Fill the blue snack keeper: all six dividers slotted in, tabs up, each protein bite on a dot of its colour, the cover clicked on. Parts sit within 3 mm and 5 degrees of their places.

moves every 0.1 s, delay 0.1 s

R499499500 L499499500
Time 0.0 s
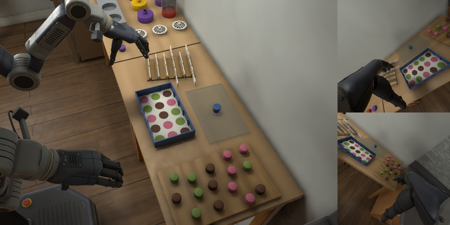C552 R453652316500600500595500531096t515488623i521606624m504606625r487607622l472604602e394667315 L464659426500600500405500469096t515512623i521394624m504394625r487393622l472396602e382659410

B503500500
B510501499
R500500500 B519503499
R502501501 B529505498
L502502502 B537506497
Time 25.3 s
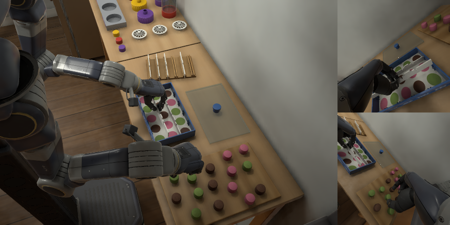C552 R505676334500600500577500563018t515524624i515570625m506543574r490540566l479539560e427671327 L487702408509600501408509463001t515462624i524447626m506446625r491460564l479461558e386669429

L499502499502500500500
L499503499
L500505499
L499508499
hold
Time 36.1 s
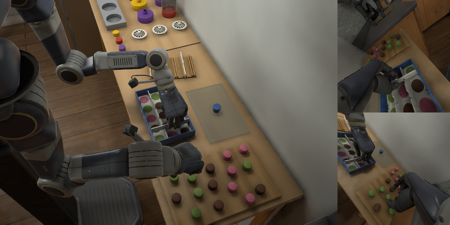C552 R505676334500600500577500563018t515524624i515570625m506543574r490540566l479539560e427671327 L499706392503600498456503590001t515462625i524447626m506445625r490460564l478461558e414669426

L498505500501500498500
L498511500
L499511500501500499500
L499508500
hold
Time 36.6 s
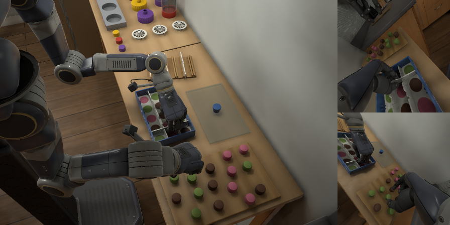C552 R505676334500600500577500563018t515524624i515570625m506543574r490540566l479539560e427671327 L499710392505600500457502590001t515462625i524447626m506445625r490460564l478461558e413670426

hold
L499500501
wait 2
Lt502498499i500501500m500502499r500500499
Lt501499500m500501500
L499499500t499500500i500501500m500499500r500500501
Lt499502500i500499500m500498500r500500501
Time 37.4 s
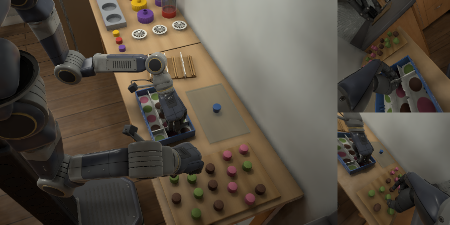C552 R505676334500600500577500563018t515524624i515570625m506543574r490540566l479539560e427671327 L499710392505600500456502590001t515462625i524447626m506445626r490460564l478461558e413670426

Lt500503500i500496500m500497500
L499498500t500504500i500494500m500496500
L499496500t500504500i500493500m500496500l500500501
L499491500t500503500r500500501
L499483500
L498476506500497500500r500500501l501500501
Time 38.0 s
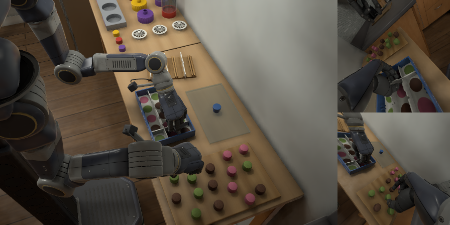C552 R505676334500600500577500563018t515524624i515570625m506543574r490540566l479539560e427671327 L499708392505600500457502590012t514467625i524440626m506439625r490460565l478461558e413670426

L496472515500490500500r500500501
L491476529500484501500
L486484544500480501500
L484491553500477501500
L483497557500476501500
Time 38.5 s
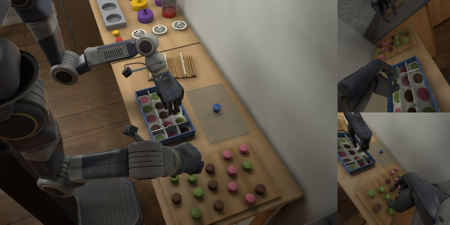C552 R505676334500600500577500563018t515524624i515570625m506543574r490540566l479539560e427671327 L496696405505600501438502578013t514467625i524439626m506439625r490460566l479461559e407670427

L483500557500477501500
L483500557500477501500
L484500556499477501500
L484500556499477501500
L483500557500476501500
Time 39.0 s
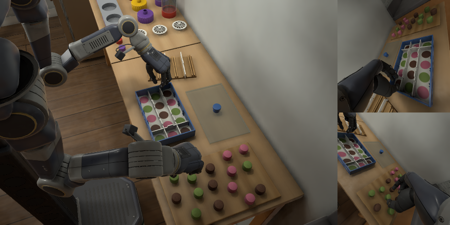C552 R505676334500600500577500563018t515524624i515570625m506543574r490540566l479539560e427671327 L487695436502600501410502543013t514467625i524439626m506439625r490460566l479461559e396671424

L483500557500476501500
L484502554500478501500
L486507549500479501500
L489512537500483501500
L493516521500488500500
